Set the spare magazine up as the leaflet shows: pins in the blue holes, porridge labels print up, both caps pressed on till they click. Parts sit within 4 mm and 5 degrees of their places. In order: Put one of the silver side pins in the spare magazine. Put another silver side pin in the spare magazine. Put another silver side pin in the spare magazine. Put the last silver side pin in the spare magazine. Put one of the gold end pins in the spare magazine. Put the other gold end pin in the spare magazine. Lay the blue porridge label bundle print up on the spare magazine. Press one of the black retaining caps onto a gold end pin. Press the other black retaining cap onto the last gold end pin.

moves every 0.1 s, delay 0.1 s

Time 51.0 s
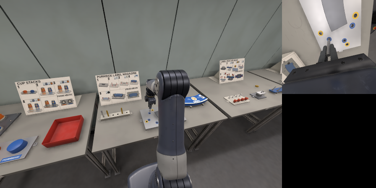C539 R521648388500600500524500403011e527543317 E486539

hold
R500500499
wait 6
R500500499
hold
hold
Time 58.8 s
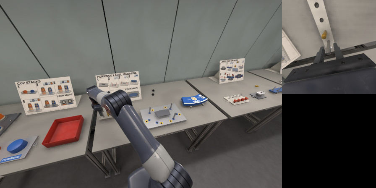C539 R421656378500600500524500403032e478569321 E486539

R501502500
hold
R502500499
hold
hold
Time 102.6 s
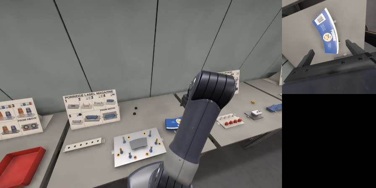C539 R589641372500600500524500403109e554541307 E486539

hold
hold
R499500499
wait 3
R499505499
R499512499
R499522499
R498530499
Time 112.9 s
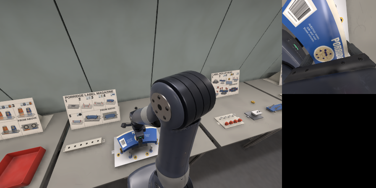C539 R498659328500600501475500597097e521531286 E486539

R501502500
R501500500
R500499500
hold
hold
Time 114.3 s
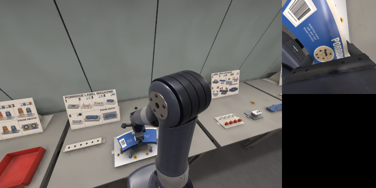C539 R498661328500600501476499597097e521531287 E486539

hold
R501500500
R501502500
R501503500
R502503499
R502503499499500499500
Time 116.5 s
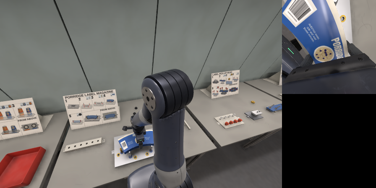C539 R499668328501600500476500597097e517534295 E486539

R501501500
hold
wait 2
R500499500
R500500500
R501501500
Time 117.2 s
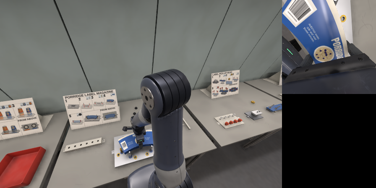C539 R499669328501600500476501597097e516535296 E486539

R501502499
R501503499
R500504500
R500503500
R500502500
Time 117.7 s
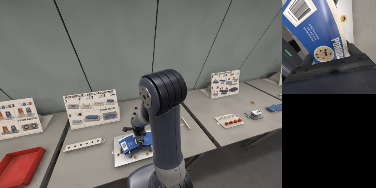C539 R499672328501600500476501597097e515536298 E486539

R501502499
hold
R501499500
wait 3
R501499500
R501501500
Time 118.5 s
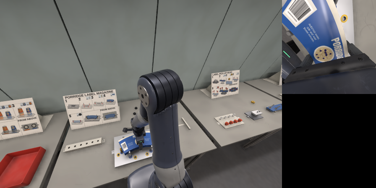C539 R498673328501600500476501597097e514536300 E486539

R500503499
R500504499
R501506500
R501506500
R501506500
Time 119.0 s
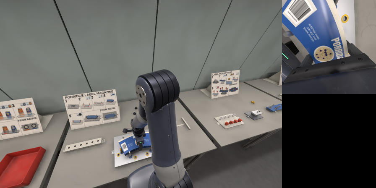C539 R498676328501600500476501597097e512538303 E486539

R501505500
R501503500
R500503500
hold
R500504500
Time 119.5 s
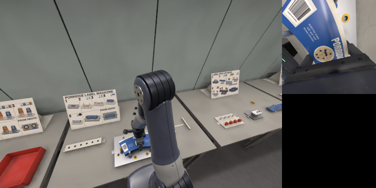C539 R498678329501600500476500597097e511539305 E486539

hold
hold
hold
R501505500500500500514
hold
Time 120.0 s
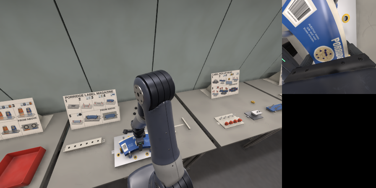C539 R498678329501600500476500597097e511539305 E486539

hold
hold
hold
hold
R500497500
R500495500
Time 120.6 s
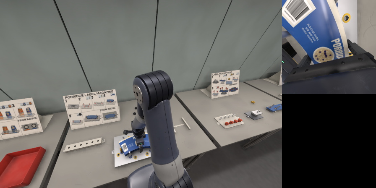C539 R499679328501600500476500597110e510540306 E486539

R501492499
R501489499
R501487500
R501486500
R500486500
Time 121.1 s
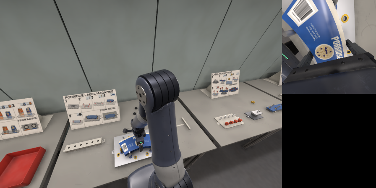C539 R499675328501600500476500597110e513537301 E486539

R500484500
R501480500
R501476502500500501493
R499477513
R496481526500500500485
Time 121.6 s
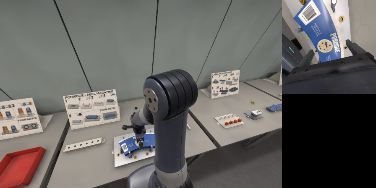C539 R498665329500600500476500597107e519533292 E486539

R494492537
R493501544500501500488
R493506546
R493505547500500500488
R493505546
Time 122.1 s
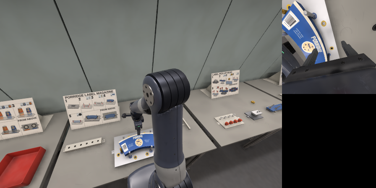C539 R495661349500600500477500597082e517536301 E486539

R493506545501500500488
R493507545
R493507545501500500490
R493510544
R493513544500500500495
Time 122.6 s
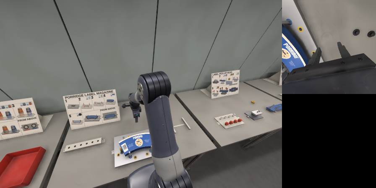C539 R491665374500600500476500597053e513546318 E486539

R494517541
R494519539501500501496
R495519534
R496517528
R497514522
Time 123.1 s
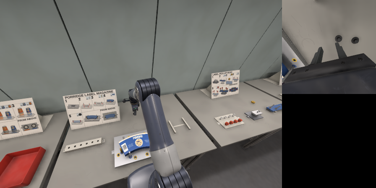C539 R488674396500600500476500597044e509562334 E486539

R498510517501500500497
R499506511
R500504506
R500501503
R500501501
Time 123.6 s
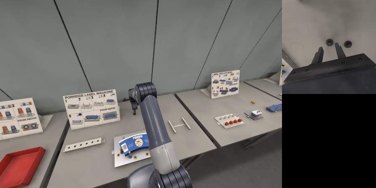C539 R486680405500600500476500597041e508570340 E486539

hold
R501499500
hold
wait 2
R501501499
R501504499500500500497
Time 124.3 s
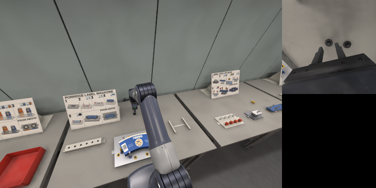C539 R486680405500600500476500597041e508571340 E486539

R501507499
R501509500
R501511500
R501512499
R501512499
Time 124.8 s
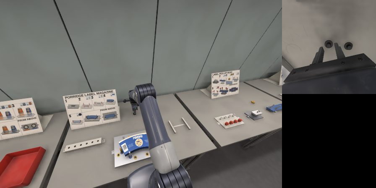C539 R486684405500600500476500597038e507573342 E486539

R501510499
R502507499
R502504499
hold
hold
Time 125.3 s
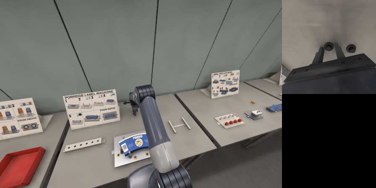C539 R487689405500600500476500597038e507576343 E486539

R500500499
hold
hold
hold
R501499500500500500462
hold
